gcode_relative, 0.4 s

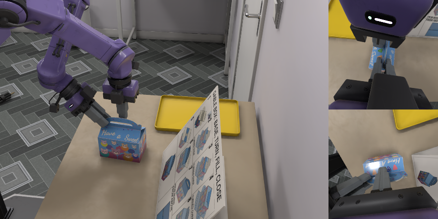R 523 -7 129, 0 4 -100, 99 -10 0, 0. L 467 -21 117, 70 -7 -71, -11 -99 -1, 14. Base. Camera 761 -916 837, -10 80 -59, 99 12 0

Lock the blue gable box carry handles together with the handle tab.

T1 G91 G1 X2.6 Y4.9 Z-6.5 A-7.5 B2.3 C-0.2 S0.4
T2 G91 G1 X0.1 Y-0.4 Z-1.8 A0.0 B0.0 C0.0 S7.9
